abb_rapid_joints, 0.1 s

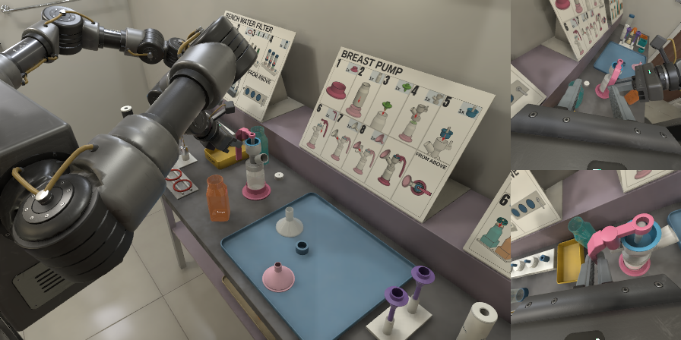R joints 106 -13 -123 94 -67 -33 34, 604 38 146, 74 1 -67, -17 -96 -20, 8. L joints 100 35 -121 76 -3 45 -98, 662 129 242, 7 -88 -47, -100 -9 0, 51. Torso joints 771. Base. Camera -8 -644 710, 57 57 -59, 68 -74 -6
T_ROB_R: MoveAbsJ [105.9,-13.3,-122.5,93.9,-66.9,-32.6,34.4], vmax, fine, tool0;
T_ROB_R: g_MoveTo 8.1;
T_ROB_L: MoveAbsJ [100.5,35.0,-121.1,75.9,-2.9,45.0,-97.6], vmax, fine, tool0;
T_ROB_L: g_MoveTo 51.0;
Set_torso [771.3];
Set_base [0.0,0.0,0.0];

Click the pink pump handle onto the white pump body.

T_ROB_R: MoveAbsJ [105.6,-13.3,-122.7,93.8,-66.8,-32.7,34.4], vmax, fine, tool0;
T_ROB_R: g_MoveTo 0.0;
